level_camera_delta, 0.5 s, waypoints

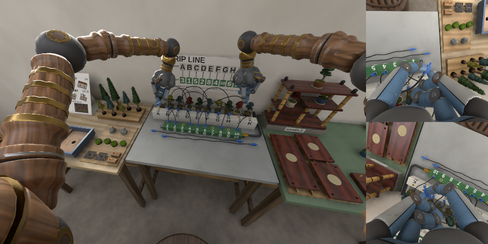R 342 435 637, 22 96 -15, -83 27 49, 0, tips 0 32 124, 13 0 175, 0 -27 67, -15 0 178. L -136 463 664, -29 94 -18, -81 -34 -48, 0, tips 0 -33 124, 14 0 177, 0 27 67, -14 0 177. Base. Camera 699, 0 68 73, 100 0 0

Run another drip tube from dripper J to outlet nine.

R520464592524528530500t500501495i492500495m501535459r510500495 L569469539516442485501t500499496i492501496m501465459r508500496 B500500500
